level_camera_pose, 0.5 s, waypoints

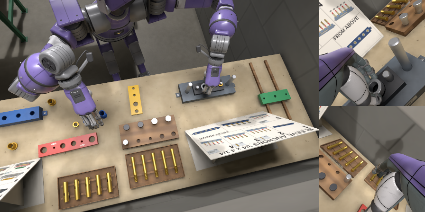R -207 671 201, 0 100 0, 41 0 -91, 96, tips 15 -12 123, 21 106 124, 4 106 125, -13 107 122. L 261 853 383, 0 100 -1, 2 1 100, 29, tips 15 -24 124, 24 -67 126, 6 -68 126, -10 -43 56. Base. Camera 920, 4 95 31, 100 -4 0
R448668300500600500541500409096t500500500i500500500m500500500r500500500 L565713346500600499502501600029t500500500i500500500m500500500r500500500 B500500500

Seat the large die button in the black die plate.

L565715346500600499502501600014t501489498i499505499m500504499
